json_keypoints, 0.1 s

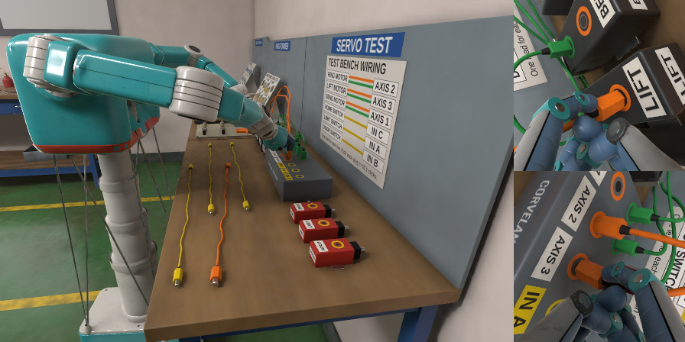R 581 -1 929, 52 55 -65, 83 -15 54, 0, tips 0 25 79, 12 0 124, 0 13 124, 15 0 93. L 550 330 926, 63 -44 -64, -77 -32 -55, 0, tips 0 -25 79, 11 0 124, 0 -13 123, 15 0 92. Base. Camera 426 -950 1256, 5 92 -39, 100 -5 0
{"right": {"points": [518.2, -67.3, 1007.6, 572.5, 0.4, 924.1, 589.1, -2.6, 934.9], "thumb": [0.0, 25.4, 78.7], "index": [12.3, 0.0, 124.3], "middle": [0.0, 12.9, 123.6], "ring": [15.3, 0.0, 92.5]}, "left": {"points": [474.5, 382.1, 1003.2, 542.6, 326.6, 920.9, 558.1, 333.1, 931.8], "thumb": [0.0, -25.3, 78.8], "index": [11.3, 0.0, 123.6], "middle": [0.0, -13.2, 123.4], "ring": [14.6, 0.0, 92.3]}, "base": [0.0, 0.0, 0.000]}

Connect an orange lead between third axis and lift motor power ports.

{"right": {"points": [519.4, -66.9, 1006.5, 573.5, 0.7, 922.8, 590.1, -2.4, 933.5], "thumb": [0.0, 23.0, 84.3], "index": [3.6, 0.0, 120.6], "middle": [0.0, 2.6, 118.9], "ring": [20.3, 0.0, 81.4]}, "left": {"points": [474.8, 382.7, 996.3, 542.2, 327.8, 913.0, 557.8, 334.2, 923.8], "thumb": [0.0, -23.4, 84.6], "index": [1.7, 0.0, 119.2], "middle": [0.0, -3.4, 119.3], "ring": [17.8, 0.0, 83.8]}}
